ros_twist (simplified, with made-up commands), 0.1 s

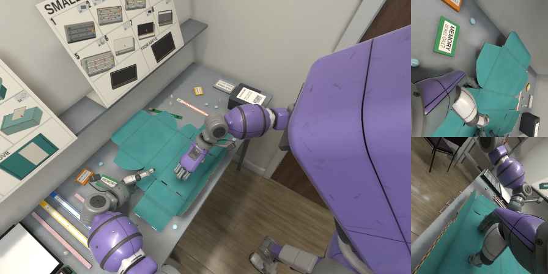R 509 -46 881, 23 2 -97, 1 100 3, 60, tips 15 10 124, 21 84 126, 4 84 125, -13 85 122. L 612 60 910, -26 -96 -12, -54 5 84, 50, tips 15 -15 124, 21 -79 125, 4 -79 125, -12 -80 122. Base. Camera 253 192 1620, 34 -44 -83, -79 -62 0

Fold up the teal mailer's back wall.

right_twist: {linear: {x: -0.007, y: 0.001, z: -0.068}, angular: {x: 0.02, y: -0.35, z: 0.00}}
right_gripper: {position: 0.060}
right_thumb: {thumb_x: 0.000, thumb_y: 0.000, thumb_z: 0.000}
right_index: {index_x: 0.000, index_y: 0.000, index_z: 0.000}
right_middle: {middle_x: 0.000, middle_y: 0.000, middle_z: 0.000}
right_ring: {ring_x: 0.000, ring_y: 0.000, ring_z: 0.000}
left_twist: {linear: {x: 0.000, y: 0.000, z: 0.000}, angular: {x: 0.00, y: 0.00, z: 0.00}}
left_gripper: {position: 0.050}
left_thumb: {thumb_x: 0.000, thumb_y: 0.000, thumb_z: 0.000}
left_index: {index_x: 0.000, index_y: 0.000, index_z: 0.000}
left_middle: {middle_x: 0.000, middle_y: 0.000, middle_z: 0.000}
left_ring: {ring_x: 0.000, ring_y: 0.000, ring_z: 0.000}
cmd_vel: {linear: {x: 0.000, y: 0.000}, angular: {z: 0.00}}
